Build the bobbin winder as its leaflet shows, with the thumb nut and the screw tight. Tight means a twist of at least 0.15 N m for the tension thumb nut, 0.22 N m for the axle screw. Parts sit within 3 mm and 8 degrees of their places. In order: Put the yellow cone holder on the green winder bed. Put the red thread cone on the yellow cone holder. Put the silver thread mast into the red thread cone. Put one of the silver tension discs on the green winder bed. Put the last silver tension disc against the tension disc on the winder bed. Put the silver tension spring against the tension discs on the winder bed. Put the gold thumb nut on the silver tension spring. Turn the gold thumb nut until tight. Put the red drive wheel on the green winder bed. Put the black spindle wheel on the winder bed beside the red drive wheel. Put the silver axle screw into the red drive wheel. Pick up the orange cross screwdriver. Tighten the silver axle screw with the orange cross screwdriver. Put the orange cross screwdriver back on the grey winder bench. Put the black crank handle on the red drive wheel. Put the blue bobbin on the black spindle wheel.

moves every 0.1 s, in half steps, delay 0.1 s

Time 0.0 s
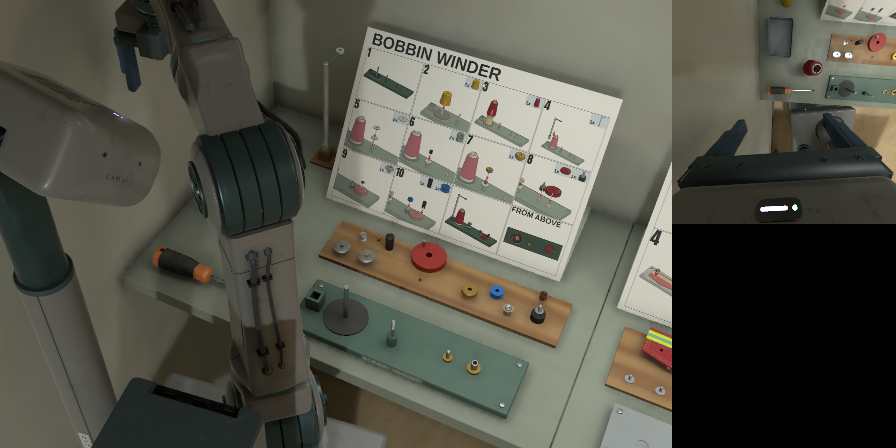C546 R452679478501600506596501471110e485642399

hold
B495500500
B482500500
B468500500
B463500500
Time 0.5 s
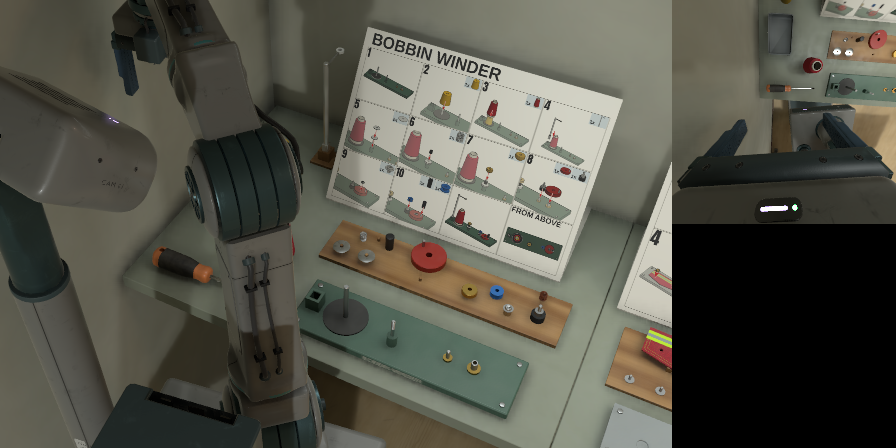C546 R451679472501600506596501471110e483642393

B470500500
hold
hold
hold
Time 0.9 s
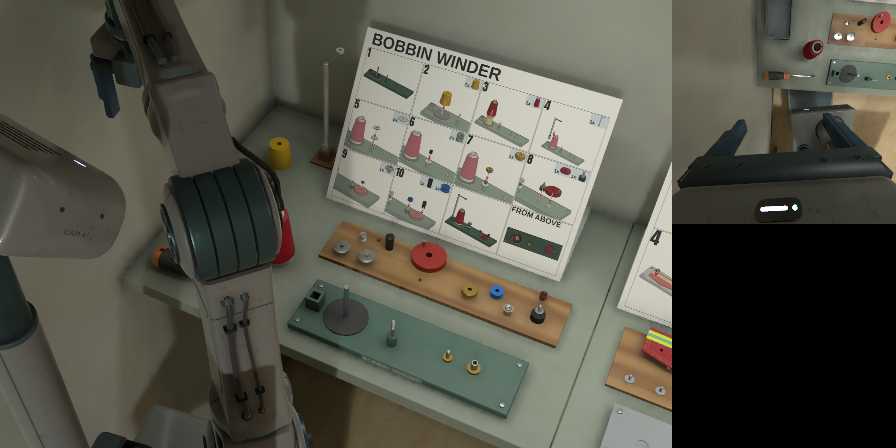C546 R449678464501600506596501471110e481642386

hold
hold
hold
hold
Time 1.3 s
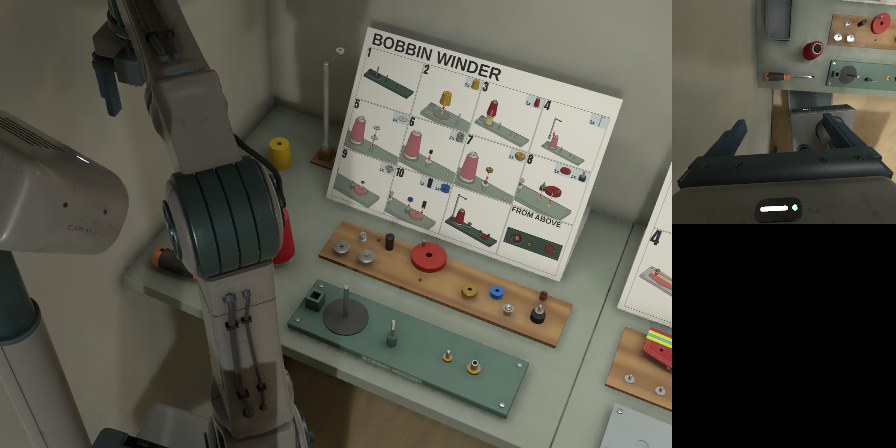C546 R449679464501600506596501471110e481642386

R501500502500500500460
R505498511500500500460
R510500525500500500463
R520516550500502500500
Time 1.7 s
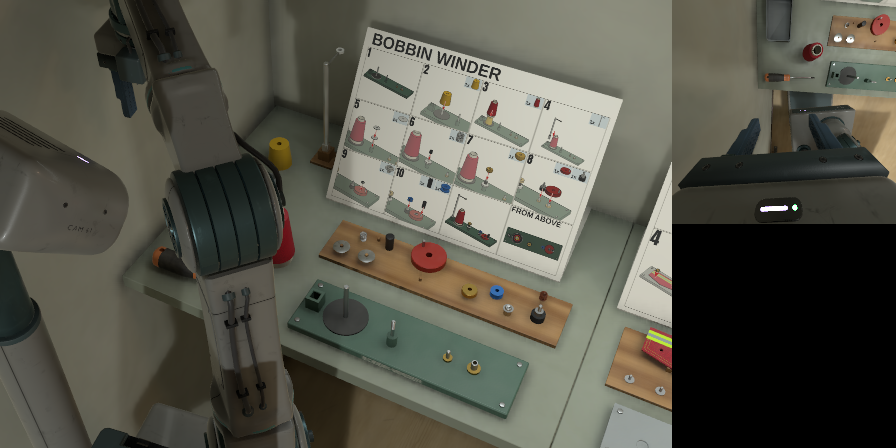C546 R450678467501600506596501471056e480642388

R528540576
R535562593500504500500
R538572600500506500500
R538576600500508500500
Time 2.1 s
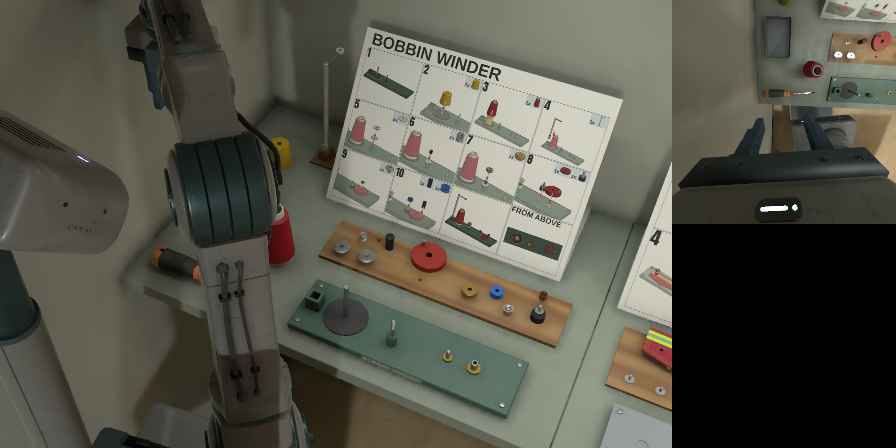C546 R456689484501600506595501468056e478644401

R540578601500508500500
R541578598502506499500
R541576598503506501500
R539576599503506501500
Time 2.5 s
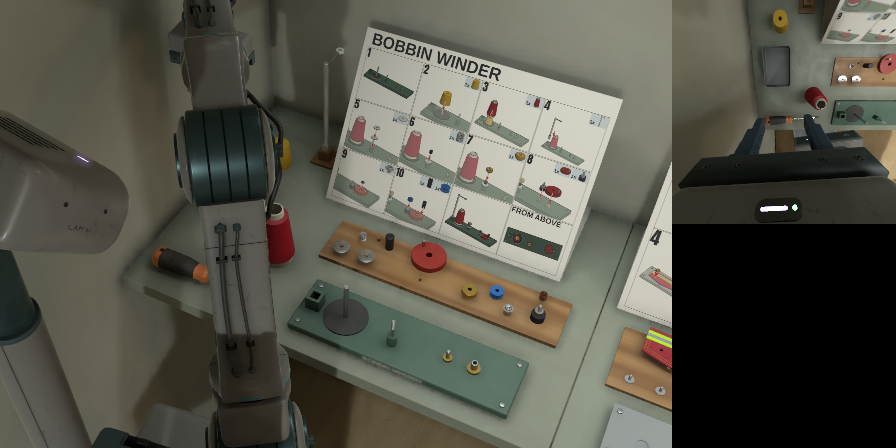C546 R464705504501600505593501464056e477649418

R542576600502508499500
R541580598502508499500
R539582595501506502500
R537588593501506502500
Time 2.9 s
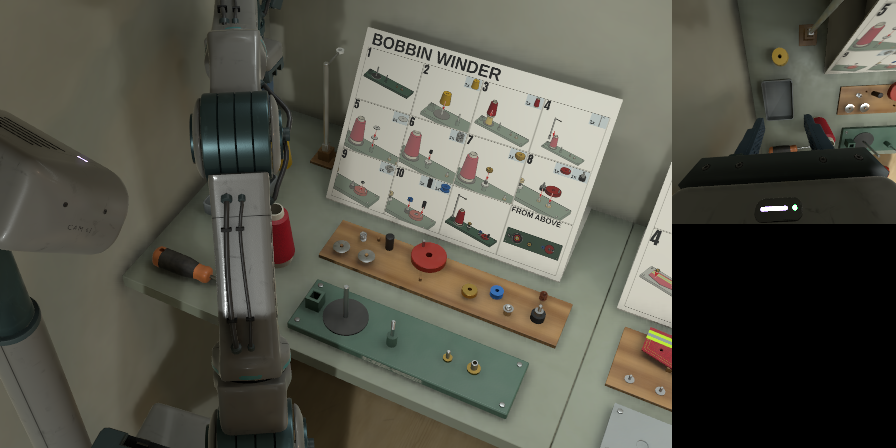C546 R472721524501600505591501459056e478660437

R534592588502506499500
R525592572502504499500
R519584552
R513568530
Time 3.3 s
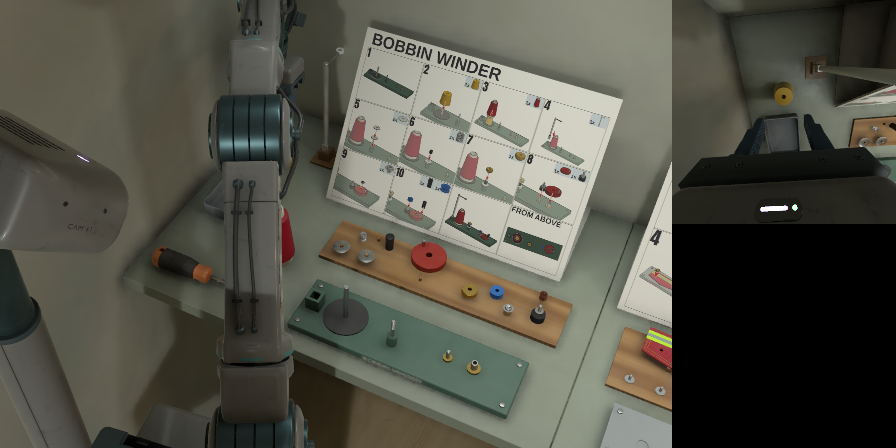C546 R478740539502600505590501457056e479673452

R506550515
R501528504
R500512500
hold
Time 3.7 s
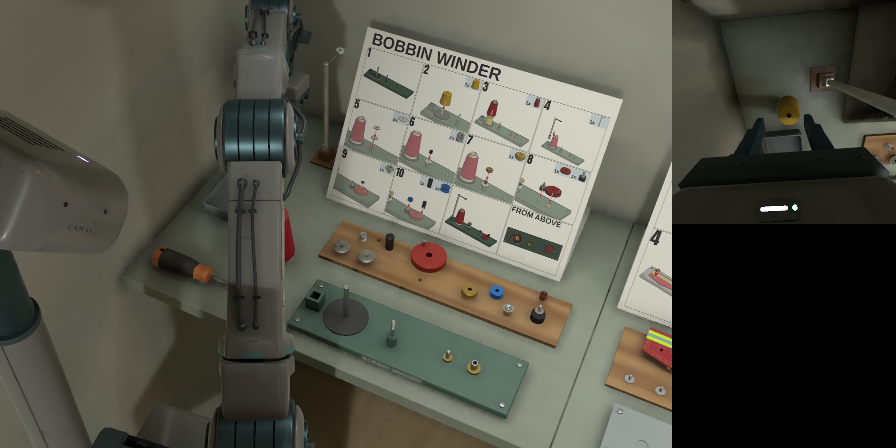C546 R478747541502600506590501457056e480676454

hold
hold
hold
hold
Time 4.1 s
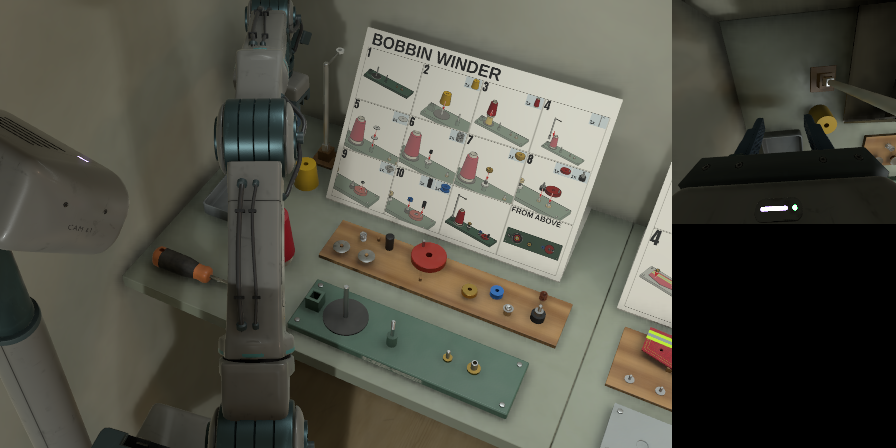C546 R478747541502600506590501457056e480676454

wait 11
R502484499
R502466499500496500500
R502444499500474500500
R499434498500450500500
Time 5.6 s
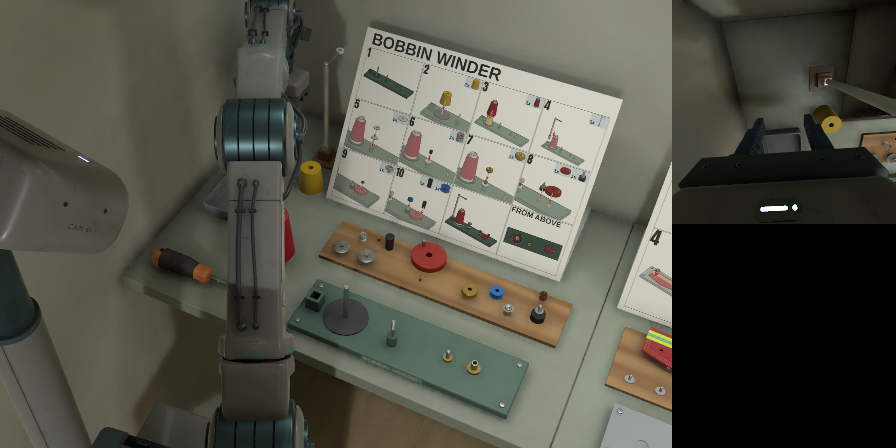C546 R478743541501600506591501459056e480675453

R502430499500434500500
R503434498500426500500
R505438497500422500500
R508440494500422500500
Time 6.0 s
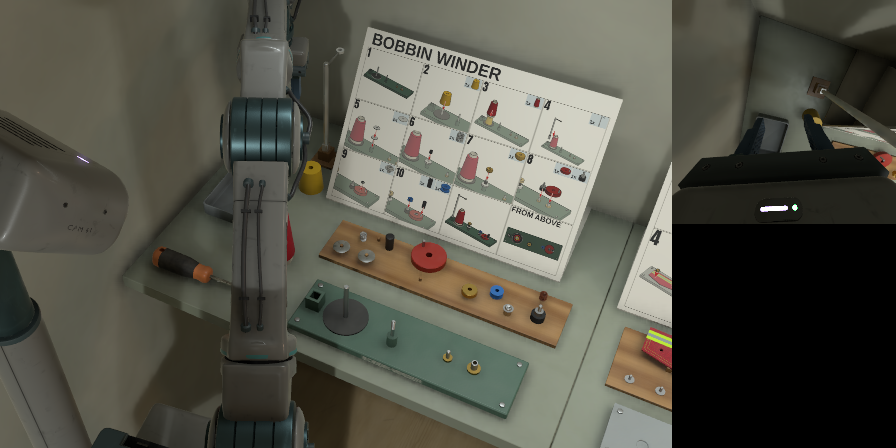C546 R478729542498600506600501506056e482674452

R512442489500426500500
R518452483500430500500
R528470474500430500500
R537490465499428498500
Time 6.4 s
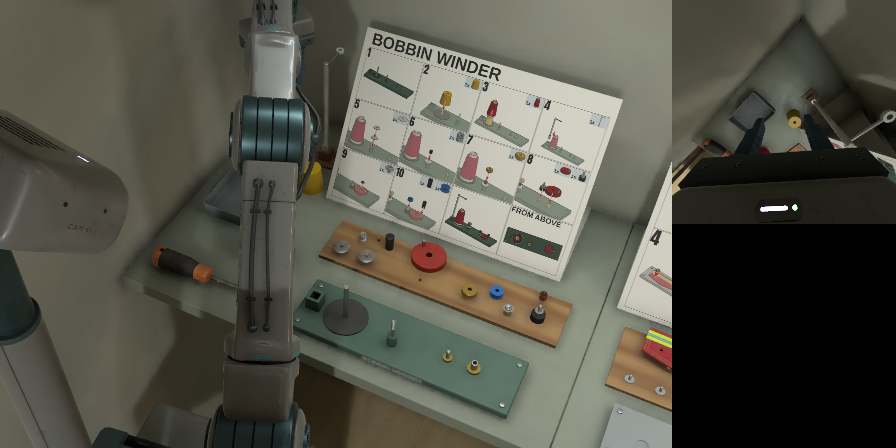C546 R480718540495600505584501555056e486671450

R543498456499430498500
R540502456500436500500
R533512460500454500500
R527532472500476500500
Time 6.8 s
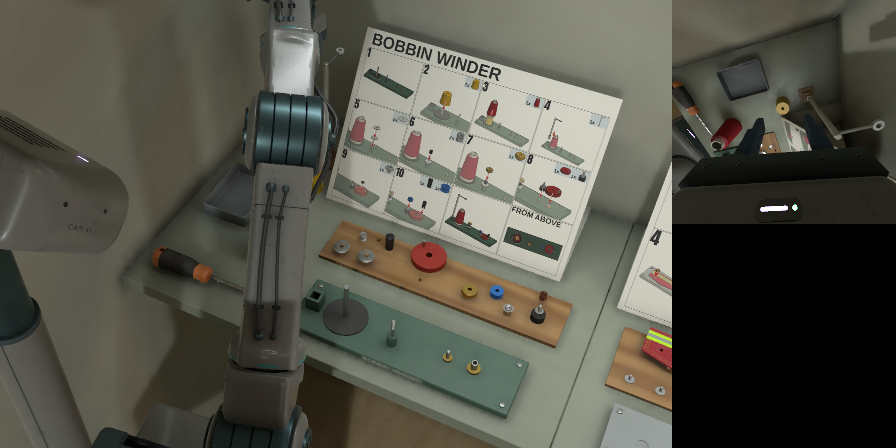C546 R487718532494600502549501587056e492663441

R519566482
R515594487
R512604492
R507596495500500500500
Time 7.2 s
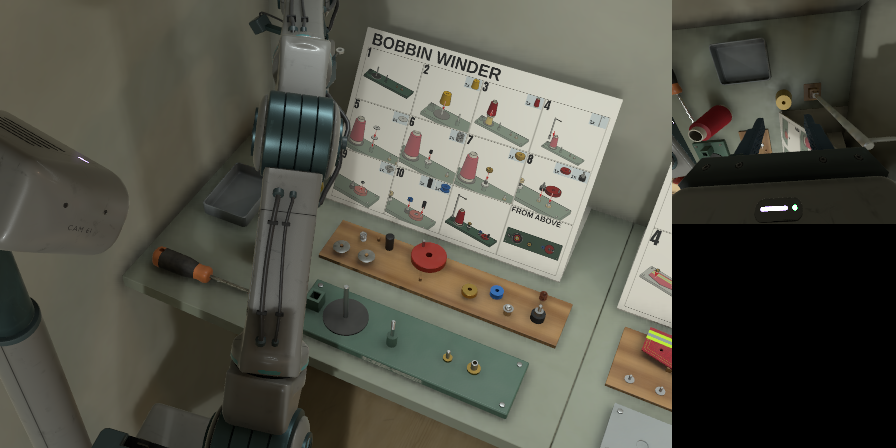C546 R491733528494600502544501590056e494662439

R503574498
R500554500
R497528499
R497512499
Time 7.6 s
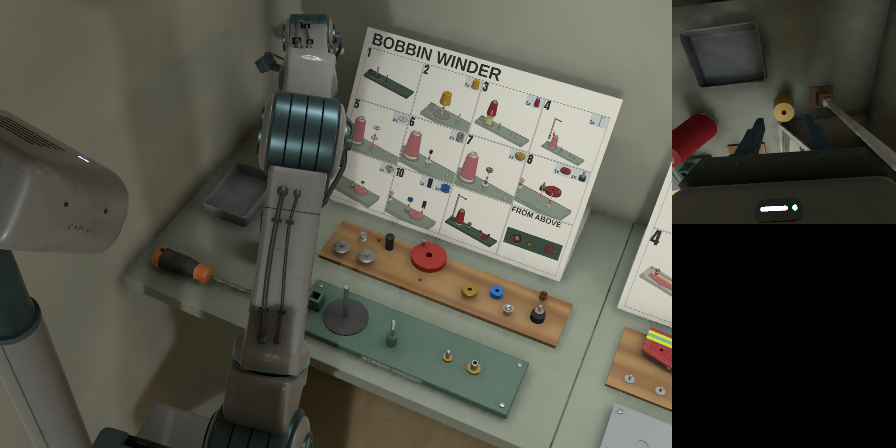C546 R491747528494600502544501590056e495664441

hold
hold
hold
R498514501
R497530499
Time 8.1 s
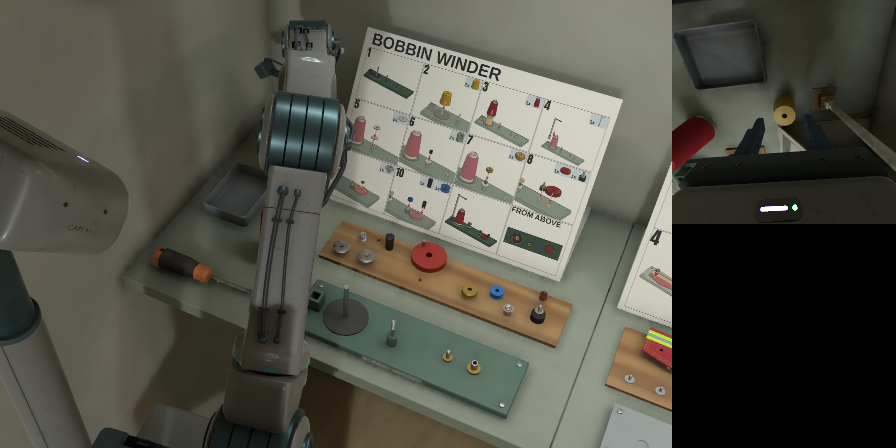C546 R491748528494600502544501590056e495664441

R497544499
R500542500
R500528500
R500512500
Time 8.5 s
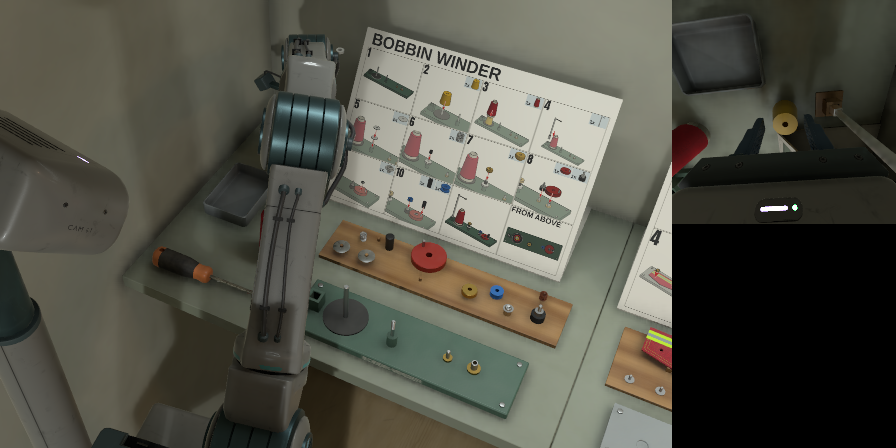C546 R491756528494600502544501590056e495666443

hold
hold
R500500500500500500473
hold
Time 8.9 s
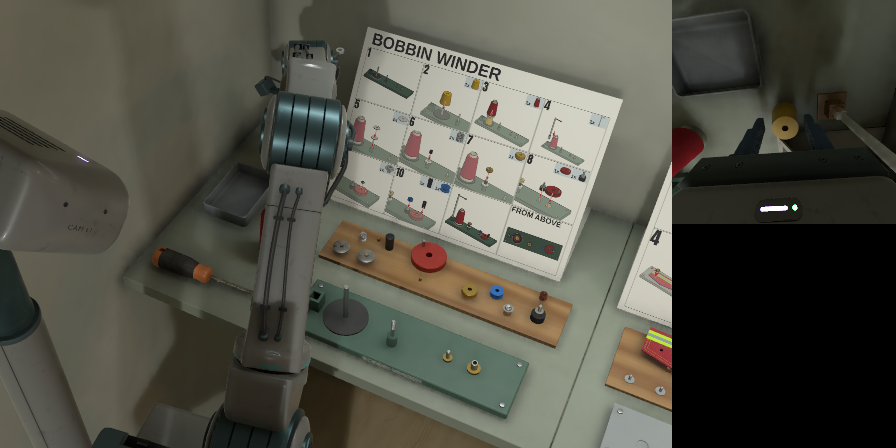C546 R491757528494600502544501590055e495666443

hold
hold
R500498500
R500488500
R502474499
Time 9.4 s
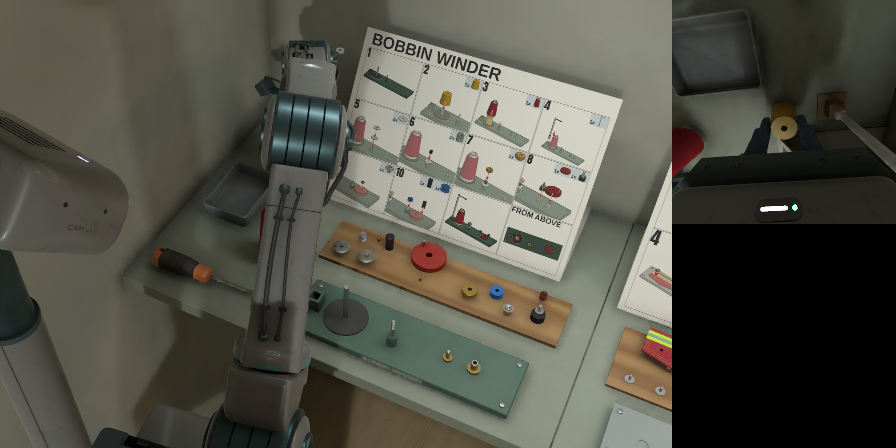C546 R491756528494600502544501590037e495666443

R502458496
R502446489
R500436468498502501500
R497432443498504501500
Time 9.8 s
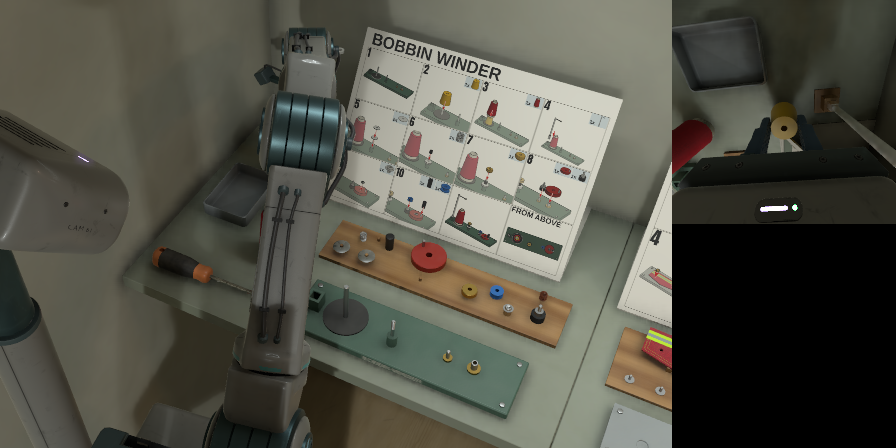C546 R491747527494600502544501590037e495662438

R498444412500506500500
R496460389500508500500
R497472376500510500500
R503478374497510499500
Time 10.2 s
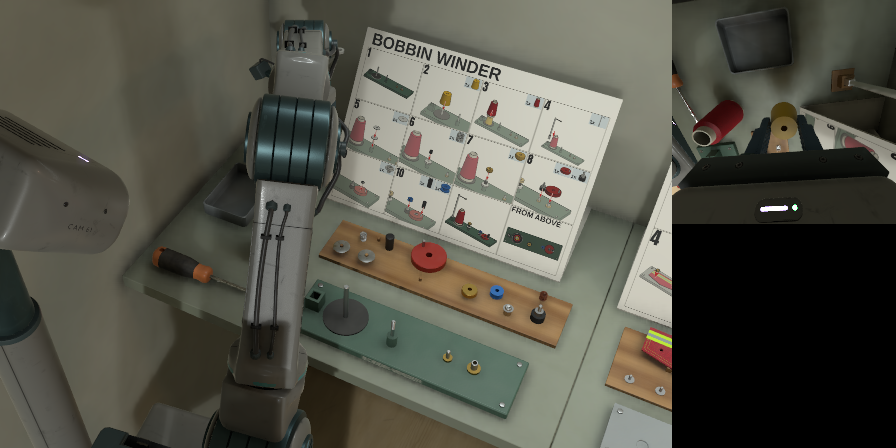C546 R491737508494600503548501588037e492650418

R511482376497510499500
R524482376498510501500
R538482379498508501500
R548484382498508501500
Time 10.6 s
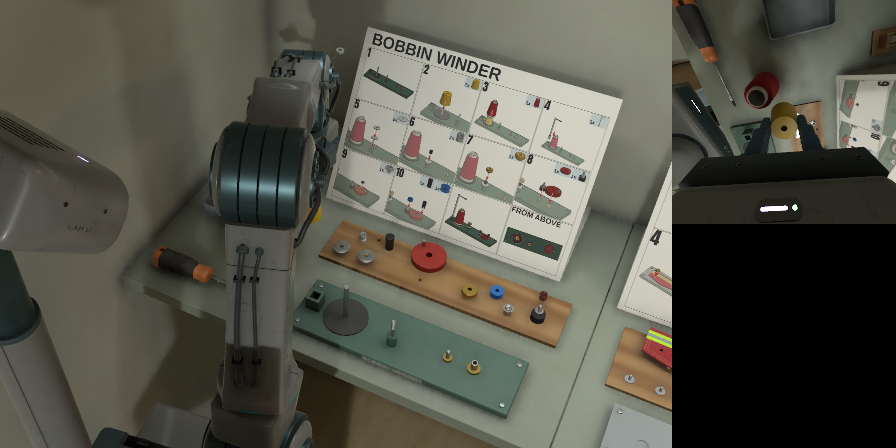C546 R494733482494600503554501584037e486643394

R552486389497508499500
R549488396499508498500
R543496414
R533504436
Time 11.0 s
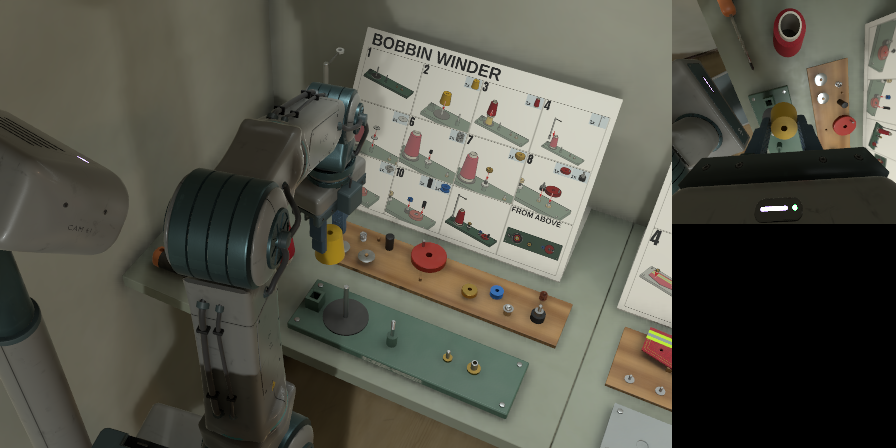C546 R505730460495600503559501581037e480642376

R522514461498500501500
R512516479
R504512492
R503506498
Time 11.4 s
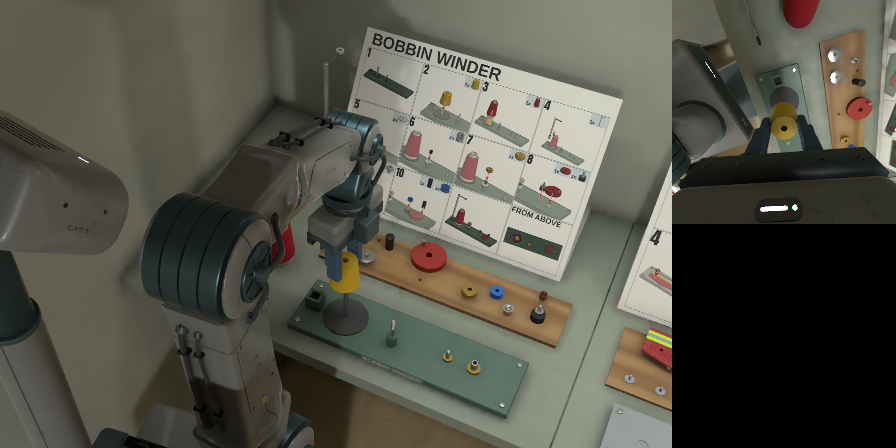C546 R509733453494600503559501581037e479642374

hold
R500502500
hold
hold
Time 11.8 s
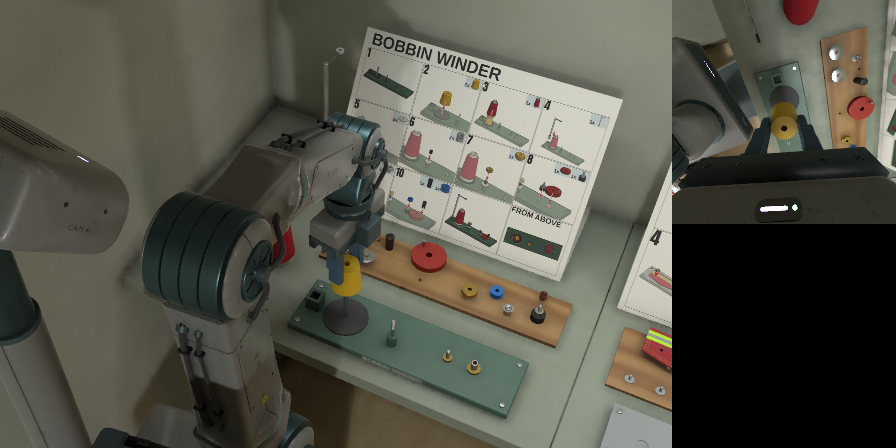C546 R509734453494600502559501581037e479642374

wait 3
R501502502
R501504502
R500506500
R500506500
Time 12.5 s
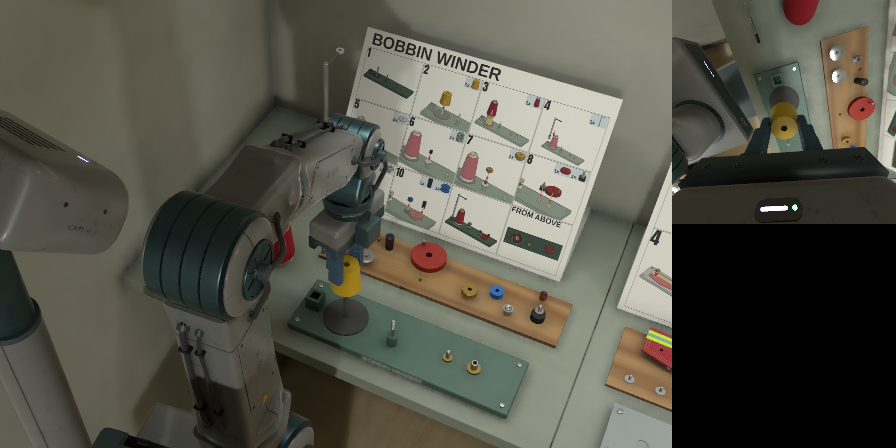C546 R509734453494600502559501581037e479642374

R500506500
R501506502
R500506500
R500506500
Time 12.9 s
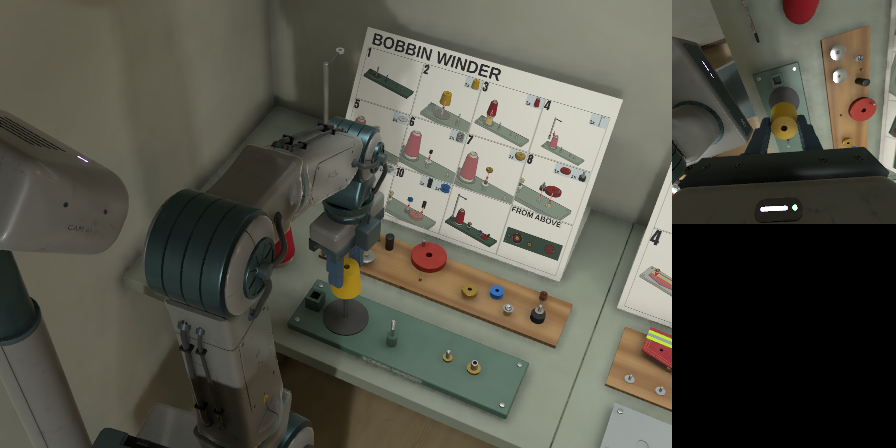C546 R509736453494600503559501581037e479642375

hold
hold
hold
R499512498
R499528498
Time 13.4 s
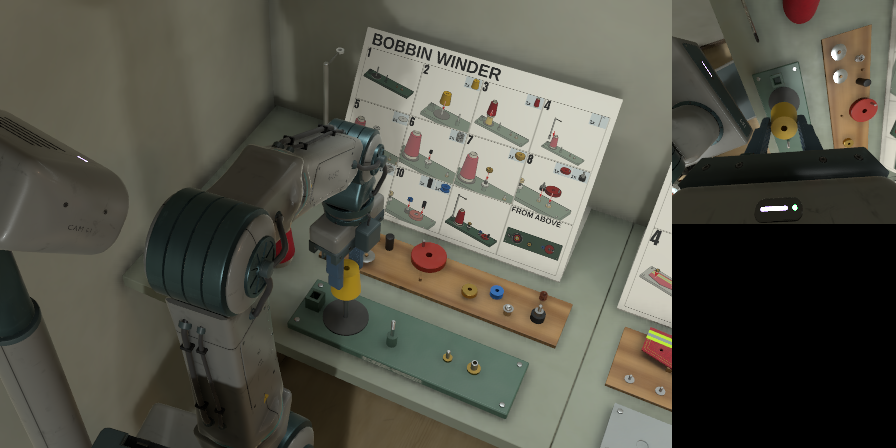C546 R509736453494600503559501581037e479642375

R499542498
R499548498
R499550498
R500546500
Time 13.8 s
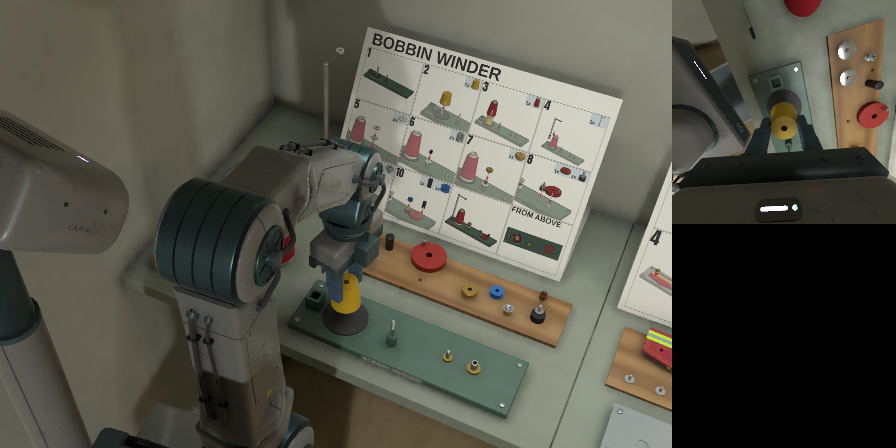C546 R509746453494600503559501581037e482642380

R500536500
R500526500
R500516500
hold
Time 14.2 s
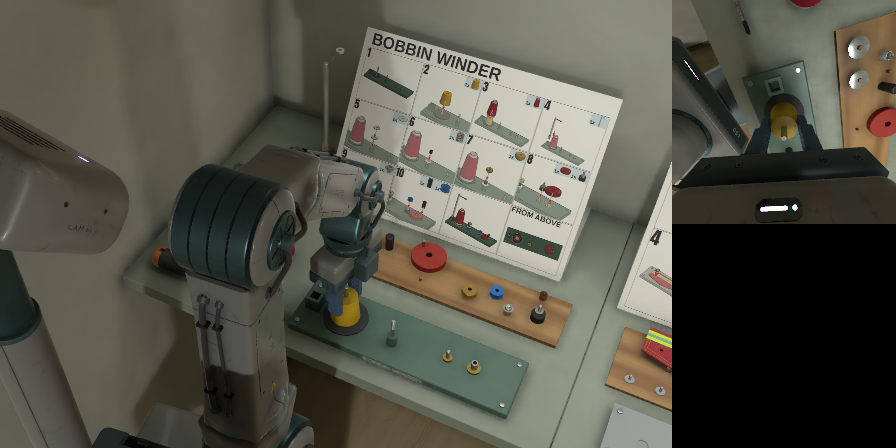C546 R509752453494600503559501581037e484642383

hold
R500502500500500500523
hold
hold
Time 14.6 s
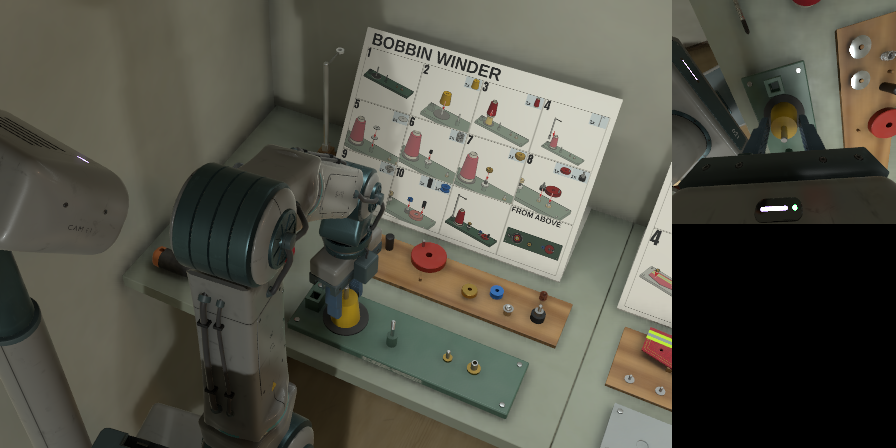C546 R509752453494600503559501581061e484642383

hold
R500496500
R500484500
R500466500
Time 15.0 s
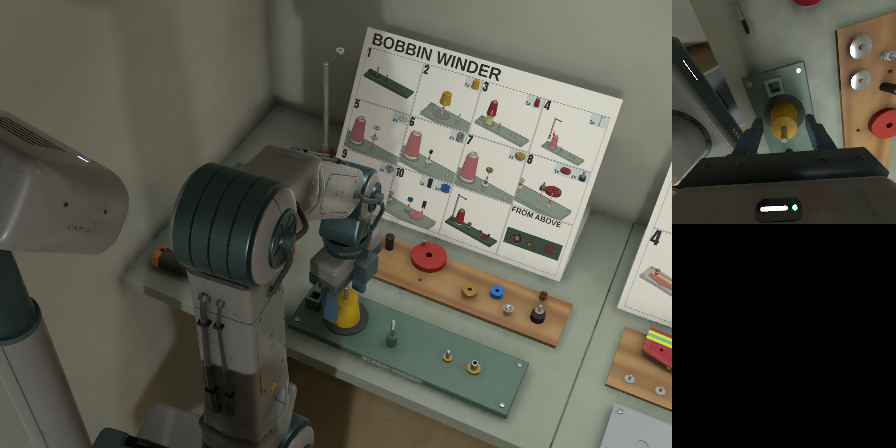C546 R509751453494600503559501581060e483642383

R498438501
R495416503
R482410517500506500500
R468422534500510500500
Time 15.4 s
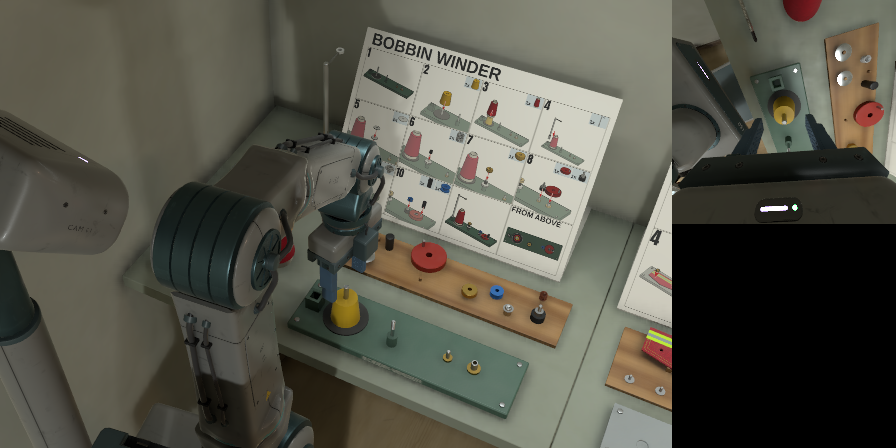C546 R508738453494600503559501581060e481642377

R447442561500514500500
R429460583498518501500
R418478596498520501500
R418490596500518500500
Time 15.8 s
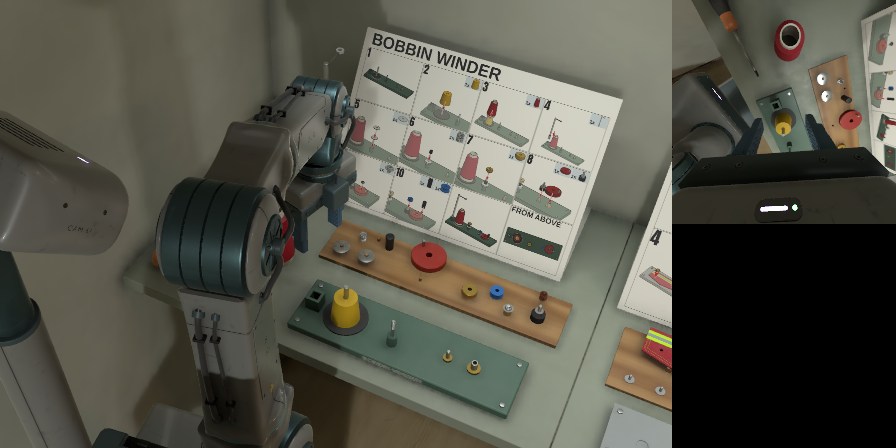C546 R494727469495600503569501573060e482642383

R425502585500514500500
R439510574501512502500
R459520553
R475526531
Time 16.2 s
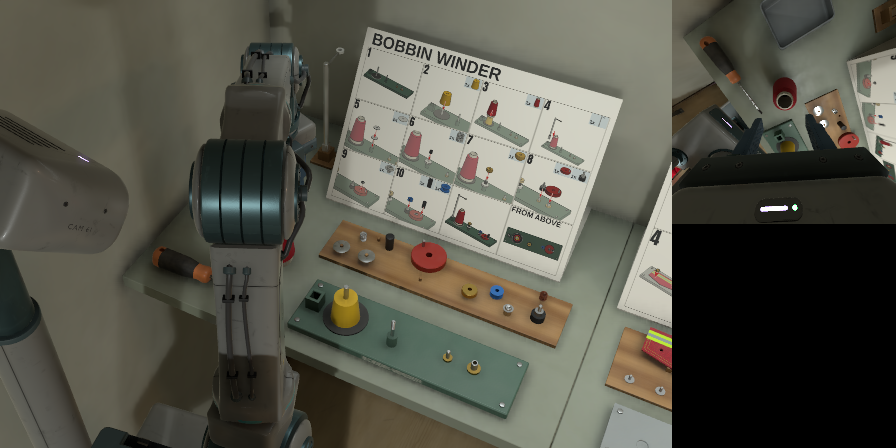C546 R482728484495600503575502567060e485643398

R490520514
R498510504
R502502499
hold
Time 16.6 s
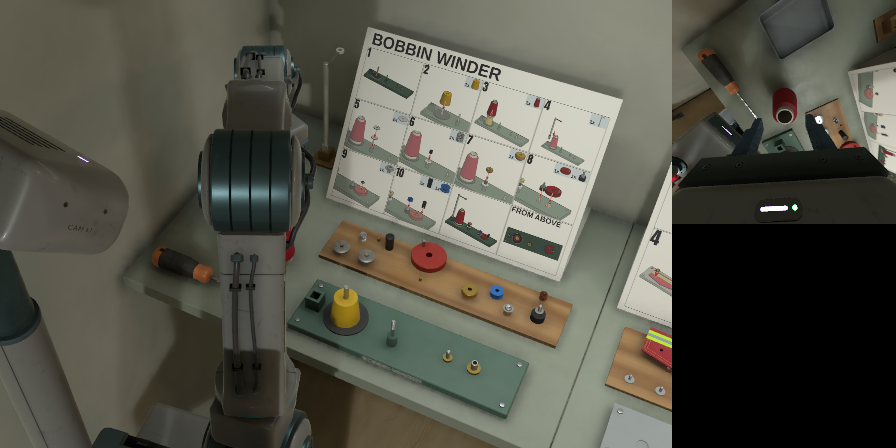C546 R480731486495600504575501567060e486644400

hold
hold
R502510499
R503522501
R503538501
